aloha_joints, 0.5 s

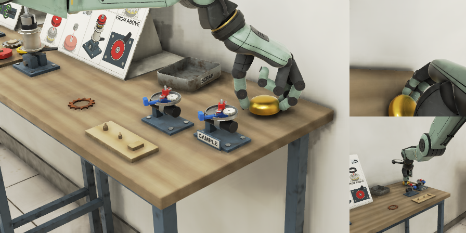R joints 36 45 39 -15 -50 26, 696 -472 27, 0 0 -100, 57 -82 0, 54, tips 20 19 149, 31 92 150, 8 91 150, -13 52 68. Torso joints 668. Camera -194 -957 484, 70 56 -43, 61 -79 -5
[0.624, 0.794, 0.686, -0.263, -0.877, 0.447, 0.47, 0.020, 0.019, 0.149, 0.031, 0.092, 0.150, 0.008, 0.091, 0.150, -0.013, 0.052, 0.068, 0.668]

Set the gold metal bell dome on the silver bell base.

[0.624, 0.781, 0.731, -0.256, -0.909, 0.436, 0.34, 0.020, 0.026, 0.148, 0.030, 0.087, 0.150, 0.008, 0.087, 0.149, -0.013, 0.052, 0.068, 0.668]
